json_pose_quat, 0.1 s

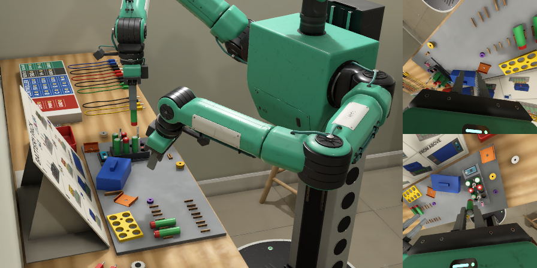R 509 -225 1038, 6 13 -99, -49 -86 -14, 17. L 573 -6 980, 4 -41 -91, 88 45 -17, 27. Camera 1294 1138 1767, -53 -71 -46, -81 59 3
{"right": {"position": [0.509, -0.225, 1.038], "rotation": [0.068, -0.964, 0.255, -0.013], "gripper": 0.017}, "left": {"position": [0.573, -0.006, 0.980], "rotation": [0.123, 0.494, 0.843, -0.173], "gripper": 0.027}}

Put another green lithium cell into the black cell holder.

{"right": {"position": [0.504, -0.237, 1.040], "rotation": [0.007, -0.962, 0.273, -0.003], "gripper": 0.000}, "left": {"position": [0.579, 0.015, 0.974], "rotation": [0.105, 0.444, 0.878, -0.142]}}
